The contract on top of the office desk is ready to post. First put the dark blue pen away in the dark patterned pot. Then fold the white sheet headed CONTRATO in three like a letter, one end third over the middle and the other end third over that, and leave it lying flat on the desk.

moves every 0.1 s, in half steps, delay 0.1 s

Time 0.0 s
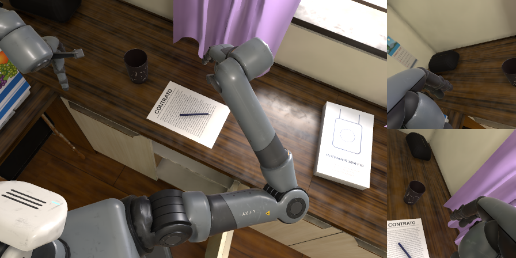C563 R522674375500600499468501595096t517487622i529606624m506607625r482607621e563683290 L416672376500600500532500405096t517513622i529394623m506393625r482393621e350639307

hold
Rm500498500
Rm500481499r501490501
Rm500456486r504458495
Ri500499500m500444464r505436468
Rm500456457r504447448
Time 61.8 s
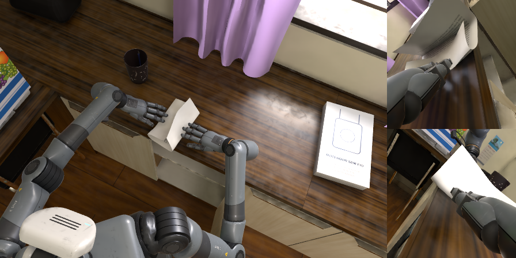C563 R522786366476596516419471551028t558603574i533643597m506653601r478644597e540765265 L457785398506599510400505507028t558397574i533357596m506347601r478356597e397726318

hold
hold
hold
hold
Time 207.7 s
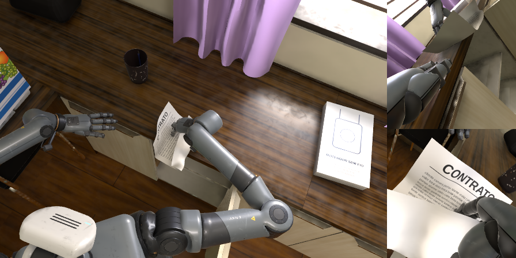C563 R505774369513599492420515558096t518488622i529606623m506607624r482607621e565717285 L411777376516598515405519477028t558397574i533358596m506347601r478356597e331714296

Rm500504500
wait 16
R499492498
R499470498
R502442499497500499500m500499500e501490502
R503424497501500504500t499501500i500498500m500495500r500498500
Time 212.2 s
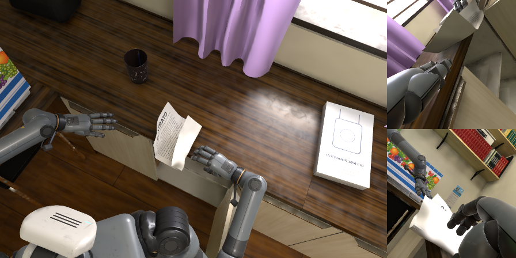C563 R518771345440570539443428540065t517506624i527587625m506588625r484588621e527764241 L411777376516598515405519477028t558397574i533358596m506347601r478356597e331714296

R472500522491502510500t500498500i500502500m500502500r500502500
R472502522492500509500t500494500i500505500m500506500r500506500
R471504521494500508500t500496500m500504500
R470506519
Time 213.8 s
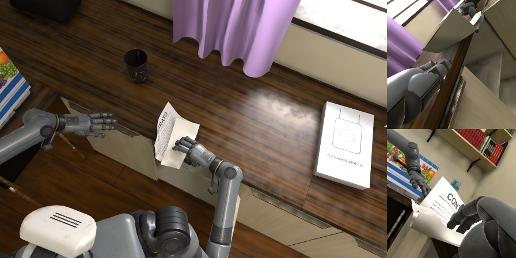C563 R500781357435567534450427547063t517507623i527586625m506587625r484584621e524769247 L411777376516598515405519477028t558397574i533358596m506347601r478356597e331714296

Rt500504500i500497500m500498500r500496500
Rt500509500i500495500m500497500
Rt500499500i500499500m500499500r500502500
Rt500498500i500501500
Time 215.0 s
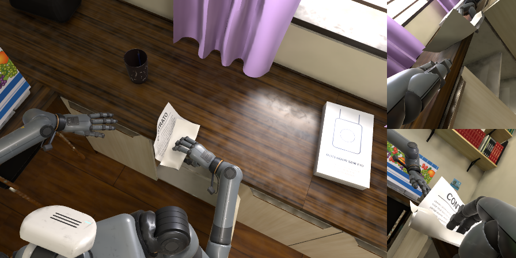C563 R500781357434568534450428547058t517510623i527584625m506584625r484584621e524769247 L411777376516598515405519477028t558397574i533358596m506347601r478356597e331714296

R494500502502500499500t500503500i500498500m500498500r500498500
R489500504t500504500m500499500r501494500
R491500505502500499500t500509500i500496500m500498500
R494498502t500504500i500496500m500496500r500497500
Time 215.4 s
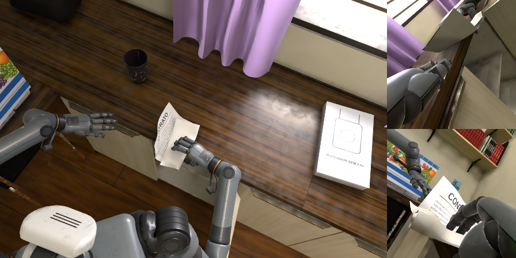C563 R499781358435567535450427547053t517513623i527582625m506583625r484580621e523770247 L411777376516598515405519477028t558397574i533358596m506347601r478356597e331714296

R496496501501500497500t500504500i500495500m500495500r500496500
R496496501503500497500t500503500i500495500m500495500r500495500
R496496499t500503500i500495500m500495500
R496494499502500499500t500503500i500495500m500495500r500495500
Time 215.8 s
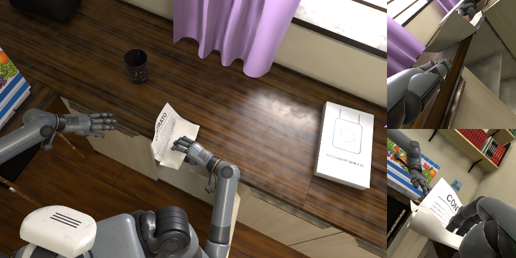C563 R498780358436568536449427546042t517518624i526576625m506577625r485575621e523770247 L411777376516598515405519477028t558397574i533358596m506347601r478356597e331714296

R496494501502500499500t500503500i500495500m500495500r500495500
R496496501502500499500t500504500i500495500m500495500r500495500
R496496501502500499500t500504500i500495500m500495500r500495500
R496496501502500499500t500504500i500495500m500495500r501494500
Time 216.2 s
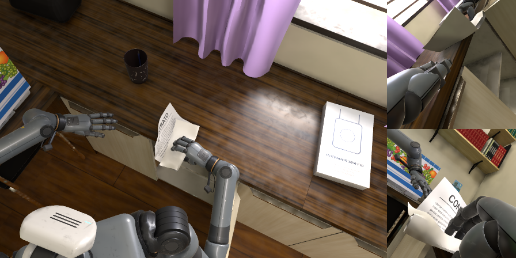C563 R497779359436568536448427545034t517521624i526570625m506572625r485570621e523770247 L411777376516598515405519477028t558397574i533358596m506347601r478356597e331714296

R496496499502500499500t500504500i500495500m500495500e503496497
R496494499502500499500t500504500i499495500m500495500r501494500e505496496
R494490502504500499500t500504500i500495500m500494500
R494488502t500507500i499495500m500494500r500494500
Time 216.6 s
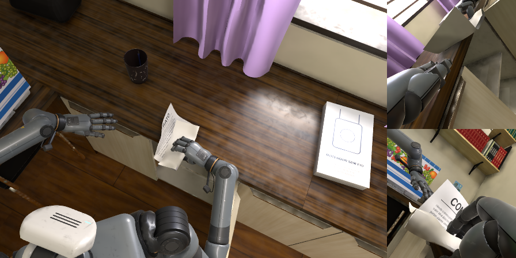C563 R496778359437567538448427543022t517526624i525564625m506565625r486563621e524769247 L411777376516598515405519477028t558397574i533358596m506347601r478356597e331714296

R494486502502500499500t500504500i500495500m500494500
R494486502t500505500i499494500m500494500r500495500
R492486503502500499500t500505500i499494500m500494500r501494499
R492484503i499494500m500494500r501494499
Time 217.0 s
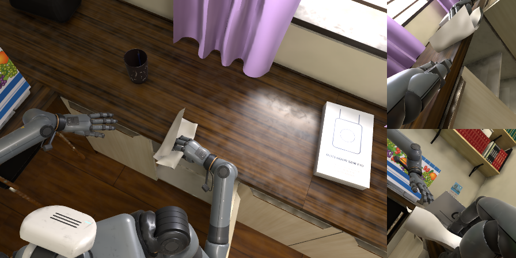C563 R495775359437567539447426542012t517531624i524558625m506559625r486558621e524769247 L411777376516598515405519477028t558397574i533358596m506347601r478356597e331714296

R496490501502500499500t500505500i499494500m500494500r501494500
Rt500505500i499494500m500494500r500495500
Rt500505500i499493499m500494500r500495500
Rt500506499m500494499r500495500
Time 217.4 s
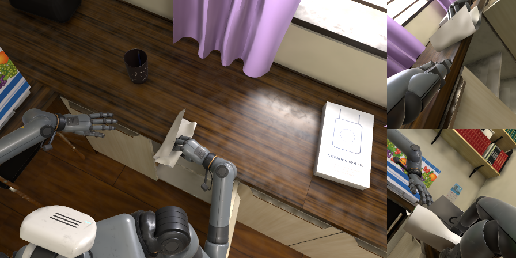C563 R494773360437567539447426542002t517535624i524553626m506552626r487552621e524769247 L411777376516598515405519477028t558397574i533358596m506347601r478356597e331714296

Rt500505499m500497499
Rt501511497i499493498m500497498
Rt501516495i499490496m500496497
Rt501517494i499489496m500495497
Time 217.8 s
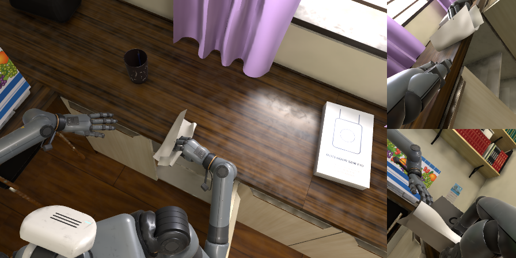C563 R494774360437567539447426542000t517535625i524551625m506550625r487549622e524769247 L411777376516598515405519477028t558397574i533358596m506347601r478356597e331714296

Rt502518494i499489496
hold
hold
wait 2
R501484497499500498500
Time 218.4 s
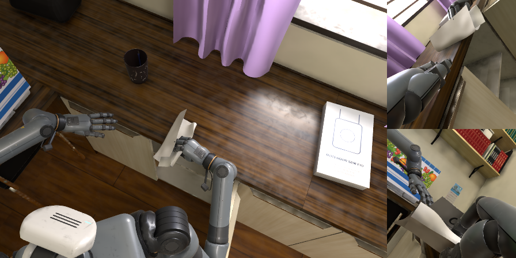C563 R494774360437567539447426542000t517534624i524550625m506550625r487549622e524769247 L411777376516598515405519477028t558397574i533358596m506347601r478356597e331714296

R504470499499500496500
R507462508497500492500
R513460521496498489500
R526466538494496483500
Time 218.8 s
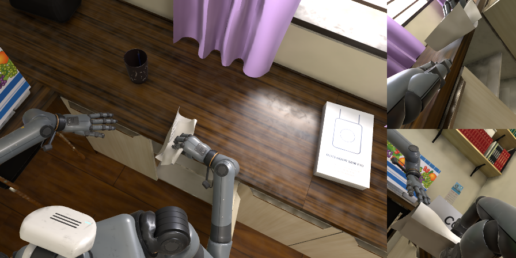C563 R496766361441571537443430543000t517534624i524550625m506550625r487549622e530768250 L410777376516598515405519477028t558397574i533358596m506347601r478356597e331714296

R537472551491498480500
R542478560490498476500
R540484562488498472500
R532488561486500471500
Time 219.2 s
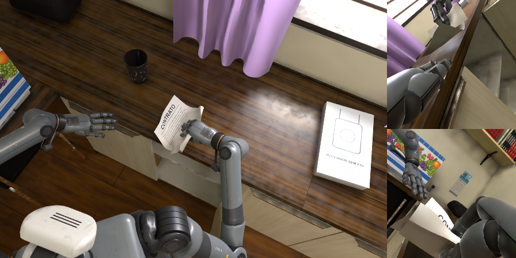C563 R505762373454584530430445546000t517535624i524550625m506550625r487549622e543762266 L411777376516598515405519477028t558397574i533358596m506347601r478356597e331714296

R521490556483500470500
R507490544481500470500
R494492532481500469500
R482494521483502468500
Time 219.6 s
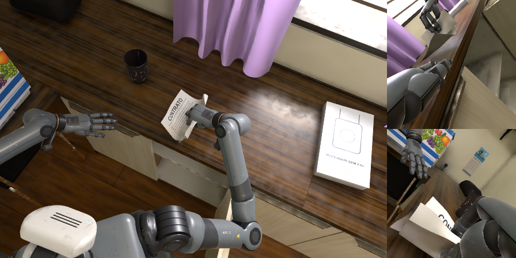C563 R508761383474595516420470552000t517535624i524550625m506550625r487549622e553751282 L411777376516598515405519477028t558397574i533358596m506347601r478356597e331714296

R474494517483502468500
R472496516481500470500
R474498515482500472500e516436558
R484498510490500482500
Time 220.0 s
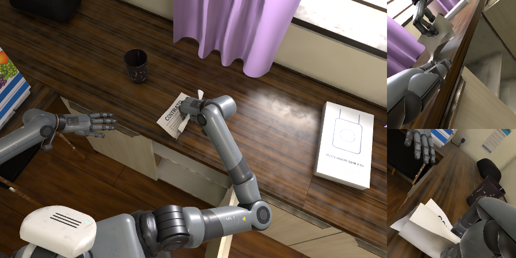C563 R503760386497600502417497555000t517535624i524550625m506550625r487549622e558738295 L411777376516598515405519477028t558397574i533358596m506347601r478356597e331714296

hold
hold
hold
R487502506495500491500
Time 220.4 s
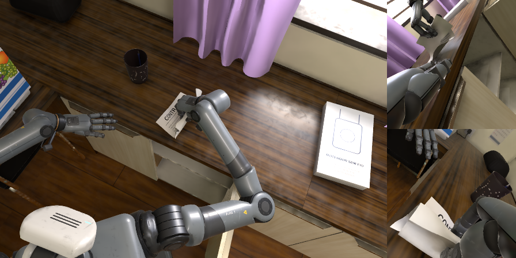C563 R503760386499600501416499555000t517535624i524550625m506550625r487549622e558736296 L411777376516598515405519477028t558397574i533358596m506347601r478356597e331714296

R477502514488500483500 L500500500
R474502517486500477500
R475504515486500477500
R474508515485500475500
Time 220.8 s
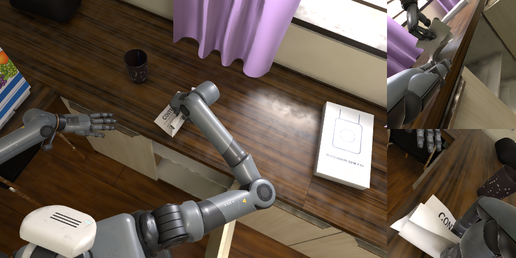C563 R499761389513599491417515554000t517535624i524550625m506550625r487549622e558729305 L411777376516598515405519477028t558397574i533358596m506347601r478356597e331714296

R470514519482500472500
R470518519481500470500
R470520519481500470500
R472524516481500470500
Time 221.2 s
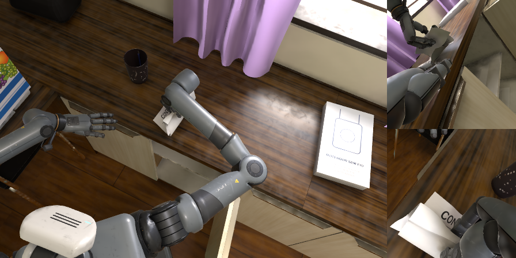C563 R494764392533592478423540550000t517535624i524550625m506550625r487549622e552722320 L411777376516598515405519477028t558397574i533358596m506347601r478356597e331714296

R475528513481500470500
R480530511481500470500
R484530508481498470500
R489528504483498470500e449504541
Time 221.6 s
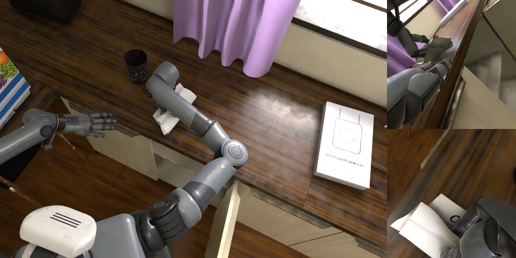C563 R490769395553577464435563542000t517535624i524551625m506550625r487548622e539726334 L411777376516598515405519477028t558397574i533358596m506347601r478356597e331714296

R492528503484500472500e457492534
R497518503490500484500e474492522
hold
R503506497500500500500
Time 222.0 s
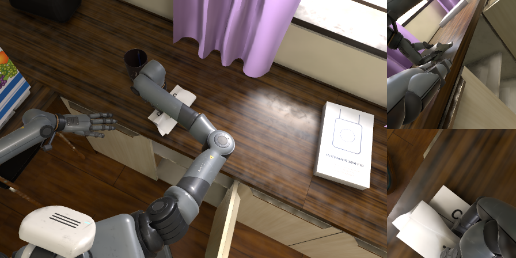C563 R489773396565564458447577535000t517534624i524550625m506550625r487548622e529726342 L410778376516598515405519477028t558397574i533358596m506347601r478356597e331714296

hold
hold
R502502499
Ri499490496
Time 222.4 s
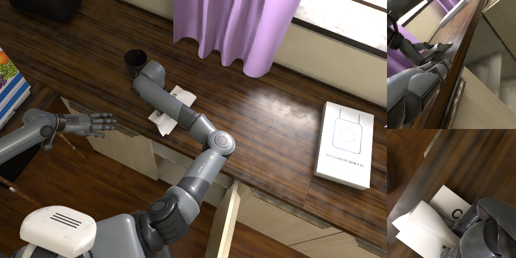C563 R489773395565563458447577535000t517535624i524550625m506550625r487548622e530726342 L411777376516598515405519477028t558397574i533358596m506347601r478356597e331714296

R506494498t501514496i500494498m500498499r500502500
R509488495t501509498i500501500m500502500r500505500e511484496
R505490496t500499499i501507500m500510500r499509500e510478499
Rt500504499i501507501m500504500r499506500e504484501
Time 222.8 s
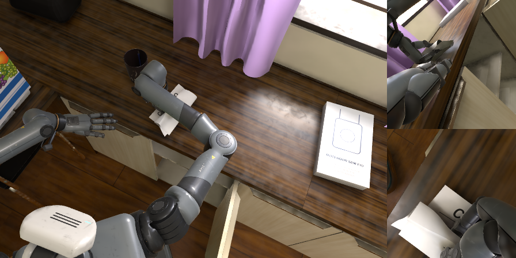C563 R490771395565564458447577536000t517536624i524552625m506553625r487552621e531723342 L411777376516598515405519477028t558397574i533358596m506347601r478356597e331714296

R498498501t500498499i501511498m500509499r499508499
R498496501t500500499i500504499m500502500r500503500
R496496501t500494500i501506499m500507500r499507500
R496496501t500497500i500502500m500503500r500504500
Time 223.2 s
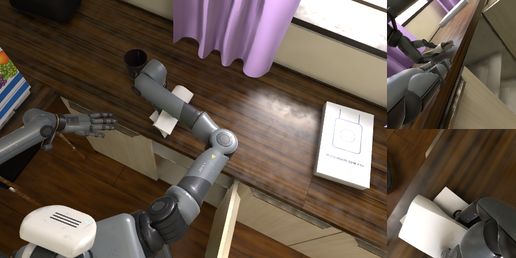C563 R490771395564564458447577536009t517535623i525560624m506560625r486559621e531722342 L411777376516598515405519477028t558397574i533358596m506347601r478356597e331714296

R495498504t500492501i501507501m500508500r499508500
R493498504t500497500i500502500m500502500r500503500e494492506
R493496504t500492500i501507500m500507500r499507500e496486506
R491494505t500498500i500501500m500501500r500502500
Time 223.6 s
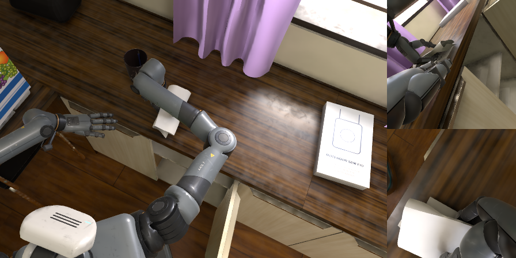C563 R488770396564564458447577535019t517529623i525565625m506565625r486565621e530722343 L411778376516598515405519477028t558397574i533358596m506347601r478356597e331714296

R487496506t500493500i501507500m500506500r499507500
R486496509t500498500i500502500m500502500r500502500
R484494510t500492500i501507500m500507500r499507500
R482494510t500498500i500501500m500502500r500501500e484492510
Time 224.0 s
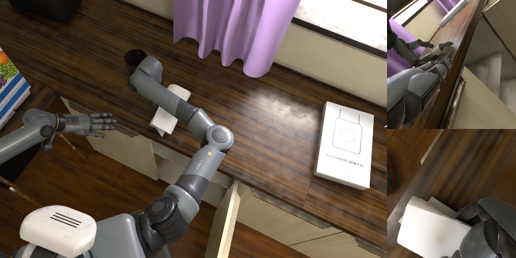C563 R486769398564564458447577536030t517524623i526570625m506570625r485571621e528721344 L411777376516598515405519477028t558397574i533358596m506347601r478356597e331714296

R481494513t500493500i501506500m500506500r499506500
R479494513t500498500i500502500m500502500r500501500
R477496512t500493500i501507500m500507500r499507500
R477496514t500498500i500502500m500502500r500502500
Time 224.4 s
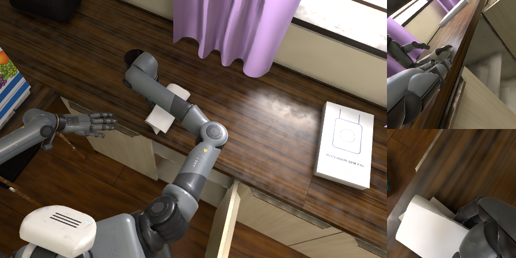C563 R481768401564564458447577535041t517518623i526575625m506576625r485575621e522720348 L411777376516598515405519477028t558397574i533358596m506347601r478356597e331714296

R477494514501500502500t500493500i501506500m500506500r499507500
R479490513502500506500t500498500i500501500m500501500r500501500
R482484510504498507500t500493500i501507500m500507500r499507500
R486476509508500510500t500499500i500502500m500502500r500501500
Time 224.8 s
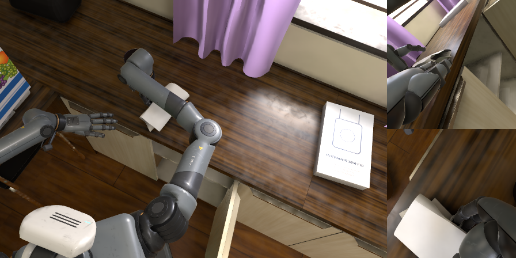C563 R476766404562566459444575536051t516513624i527580625m506580625r484581621e518720349 L411777376516598515405519477028t558397574i533358596m506347601r478356597e331714296

R491464505510500516500t500493500i501507500m500507500r499507500
R497450503513500519500t500491500i501509500m500509500r499509500
R503438497514500523500i501508500
R510434492514500523500
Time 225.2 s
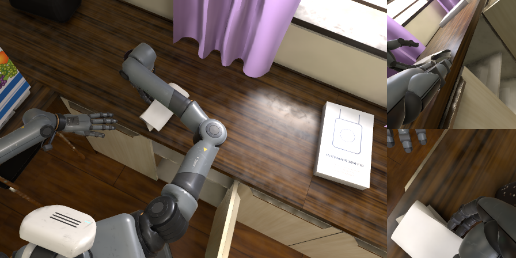C563 R475756405552578466435563543069t516504624i527590625m506590625r484590621e524717347 L411777376516598515405519477028t558397574i533358596m506347601r478356597e331714296

R509458495510500516500
R504486499
hold
hold
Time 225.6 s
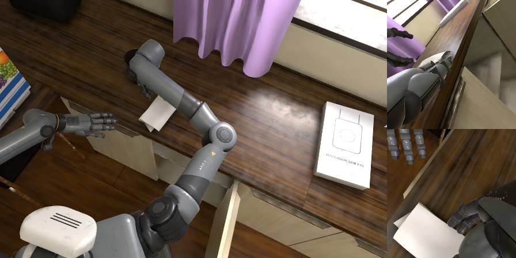C563 R476751404547583470431556545072t516502624i528591625m506591625r483592621e529715344 L411777376516598515405519477028t558397574i533358596m506347601r478356597e331714296

hold
R514520510
R526540521
R527550524
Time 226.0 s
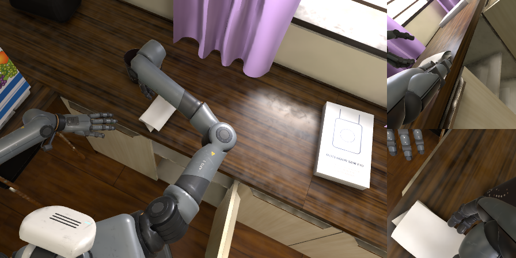C563 R479755406547583469431556545072t516502624i528591625m506592625r483592621e529716344 L411777376516598515405519477028t558397574i533358596m506347601r478356597e331714296

R521548524
R514540516
R508532510
R504528505
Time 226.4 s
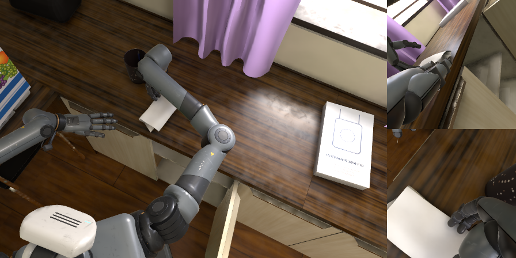C563 R482764410547583469431556545072t516502624i528591625m506592625r483592621e528719344 L411777376516598515405519477028t558397574i533358596m506347601r478356597e331714296

R501524502
R498520501e499500503
R496518501
R498514501
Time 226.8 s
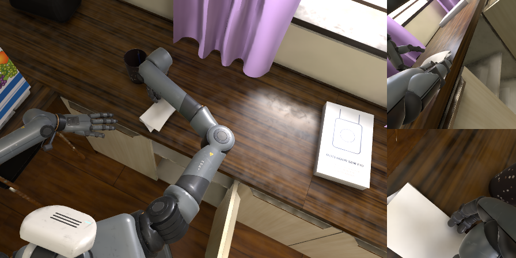C563 R482768411547583469431556545072t516502624i528591625m506592625r483592621e528720344 L411778376516598515405519477028t558397574i533358596m506347601r478356597e331714296

R499512498
R502510499i500503500
hold
Ri500504500
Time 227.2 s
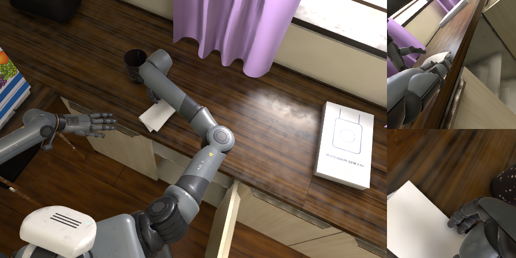C563 R482770411547583470431556546071t516502624i527589625m506590624r483592621e528721344 L411777376516598515405519477028t558397574i533358596m506347601r478356597e331714296

Rm500502500
Rm500503500
hold
R500500500i500503499
R500490500
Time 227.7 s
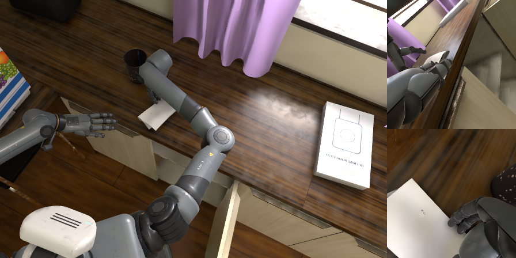C563 R482770411547583470431556546073t516502623i528591625m506591624r483592621e528721344 L411777376516598515405519477028t558397574i533358596m506347601r478356597e331714296

R497478499m500503500
R494466496i500501500m500501500
R490462489i500498500m500499500
R482464479
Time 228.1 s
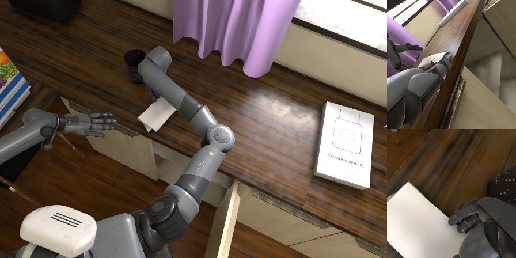C563 R481765410547583469431556545075t516502623i528594624m506593624r483592621e528719344 L411777376516598515405519477028t558397574i533358596m506347601r478356597e331714296

R475470471
R472480463
R474492460
R485498475
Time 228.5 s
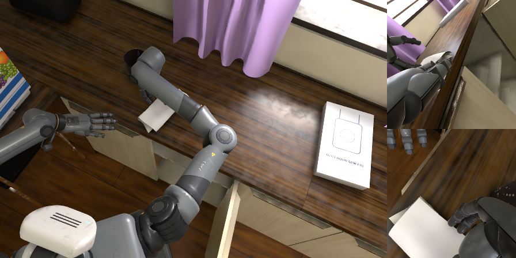C563 R475760402547583470431556545073t516502623i528592624m506592624r483592621e530718343 L411777376516598515405519477028t558397574i533358596m506347601r478356597e331714296

R496498493
hold
hold
L508480506511500488500
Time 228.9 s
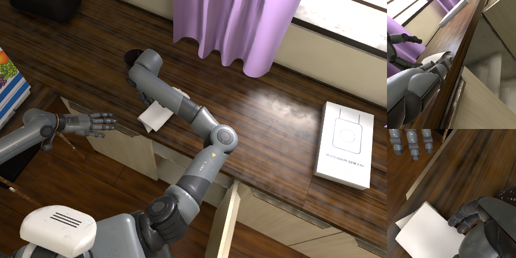C563 R474759401547583469431556545073t516502623i528592624m506592624r483592621e530718343 L411777376516598515405519477028t558397574i533358596m506347601r478356597e331714296

L517462513519500476500
L517454513522500471500
L512456511520500472500
L506474506513500483500
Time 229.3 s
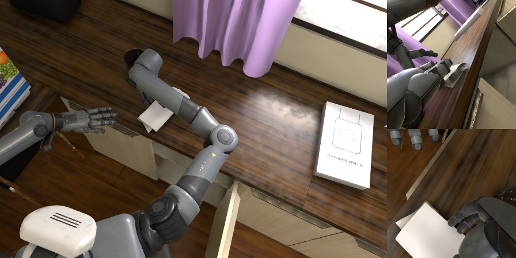C563 R474759401547583469431556545073t516502623i528592624m506592624r483592621e530718343 L415769379532591527409538481028t558397574i533358596m506347601r478356597e329718293

L503492503e499504498
Le501496502
hold
R498500494
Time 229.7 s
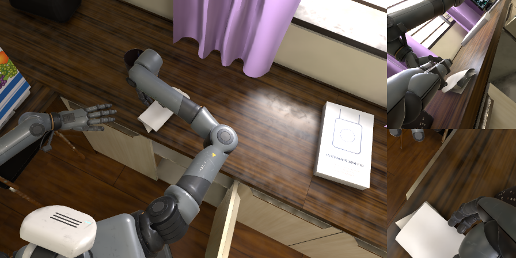C563 R474759402547583469431556545073t516502623i528592624m506592624r483592621e530718343 L416767380537588530411543483028t558397574i533358596m506347601r478356597e328721291

R488496477
R477494457
R472498448
R475506452
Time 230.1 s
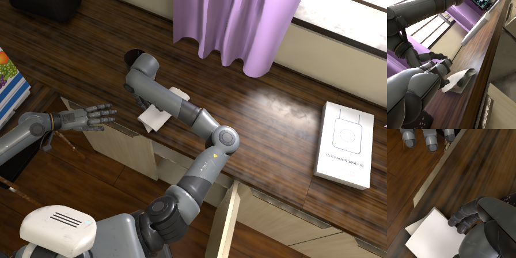C563 R471759395547583470431556545073t516502623i528592624m506592624r483592621e532718342 L415767380537588530411543483028t558397574i533358596m506347601r478356597e328721291

R484516472
R494522489
R496522499
R494520502
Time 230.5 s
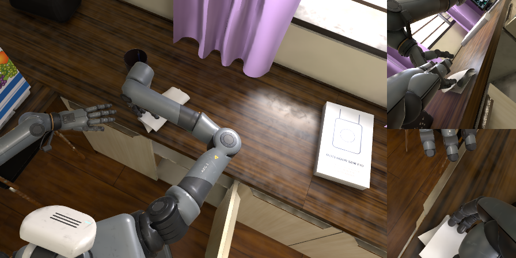C563 R468762390547583469431556545073t516502623i528592624m506592624r483592621e533719341 L415767380537588530411543483028t558397574i533358596m506347601r478356597e328721291

R491516505
R487514506
R488512508
R490512508
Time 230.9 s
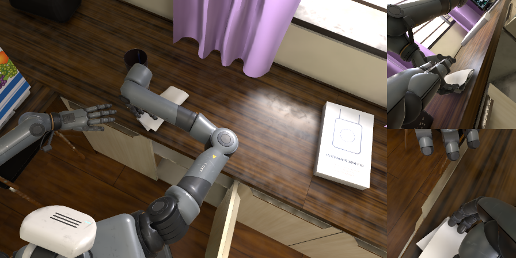C563 R465766392547583469431556545073t516502623i528591624m506591624r483592621e531721342 L415767380537588530411543483028t558397574i533358596m506347601r478356597e328721291

R494510502i500500501
Ri500500501
hold
hold
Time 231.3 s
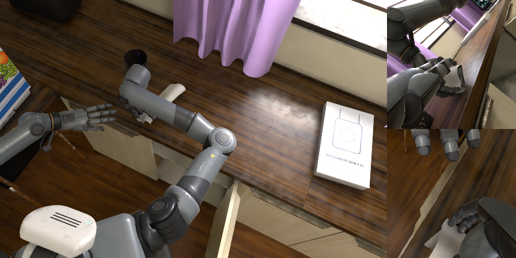C563 R465767392547583469431556545073t516502623i528591625m506591624r483592621e530722343 L415767380537588530411543483028t558397574i533358596m506347601r478356597e328721291

hold
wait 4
R502496499
R506494498
R507492496
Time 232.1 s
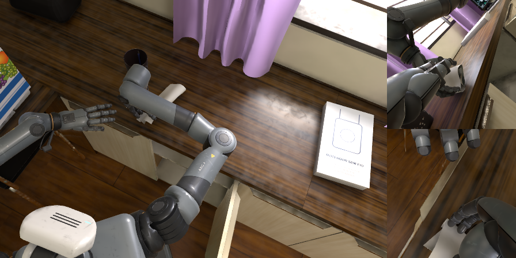C563 R465767392547583469431556545073t516502623i528591625m506591624r483592621e530722343 L415767380537588530411543483028t558397574i533358596m506347601r478356597e328721291

R507492496
R507490496
R508490493
R508488493
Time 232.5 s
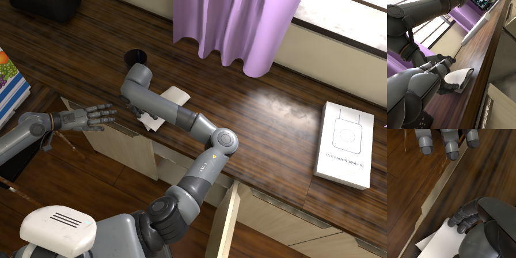C563 R466765391547583469431556545073t516502623i528591625m506591624r483592621e532720341 L415767380537588530411543483028t558397574i533358596m506347601r478356597e328721291

R507488496
R503486497
R502482499
R506474498
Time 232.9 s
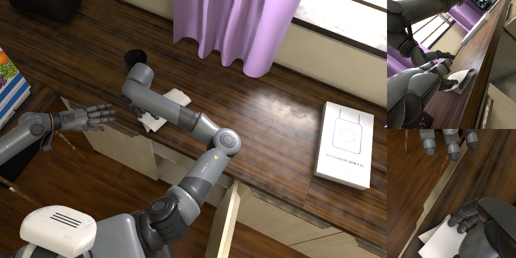C563 R468762390547583469431556545073t516502623i528591625m506591624r483592621e533720341 L416767380537588530411543483028t558397574i533358596m506347601r478356597e328721291

R514472493
R531476485e528476482
R545484478
R552496474
